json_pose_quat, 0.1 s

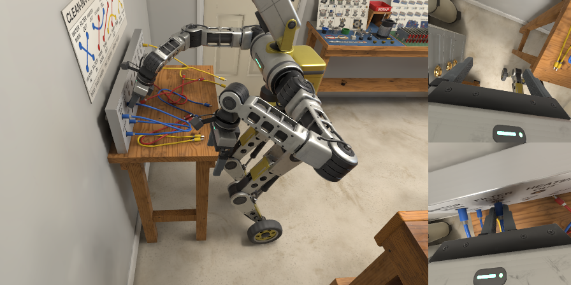R 609 -17 939, 51 -4 -86, -8 -100 0, 15. L 336 380 1012, 20 0 -98, 0 -100 0, 110. Base. Camera 442 920 1590, -14 -71 -69, -99 15 4
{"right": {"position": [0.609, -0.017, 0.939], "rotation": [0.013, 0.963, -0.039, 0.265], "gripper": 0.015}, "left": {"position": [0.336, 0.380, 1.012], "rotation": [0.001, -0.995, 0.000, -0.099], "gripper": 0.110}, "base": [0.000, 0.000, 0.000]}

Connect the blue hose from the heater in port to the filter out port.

{"right": {"position": [0.618, -0.019, 0.939], "rotation": [0.009, 0.962, -0.040, 0.269], "gripper": 0.000}, "left": {"position": [0.337, 0.380, 1.012], "rotation": [0.001, -0.995, 0.000, -0.098]}}
